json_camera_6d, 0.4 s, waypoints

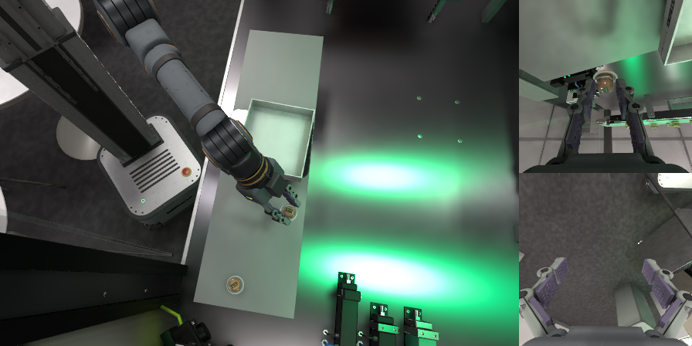R -755 302 496, 3 33 94, 81 -57 17, 106. L 59 76 635, 48 53 70, 50 -82 28, 32. Camera 717, -3 -33 -94
{"right": {"position": [-0.755, 0.302, 0.496], "rotation": [-0.591, -0.755, 0.286, 0.806, -0.567, 0.170], "gripper": 0.106}, "left": {"position": [0.059, 0.076, 0.635], "rotation": [-0.720, -0.218, 0.659, 0.504, -0.817, 0.280], "gripper": 0.032}}

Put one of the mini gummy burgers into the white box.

{"right": {"position": [-0.754, 0.302, 0.496], "rotation": [-0.591, -0.755, 0.286, 0.806, -0.567, 0.170], "gripper": 0.106}, "left": {"position": [0.056, -0.065, 0.677], "rotation": [-0.684, -0.271, 0.677, 0.567, -0.782, 0.260], "gripper": 0.029}}
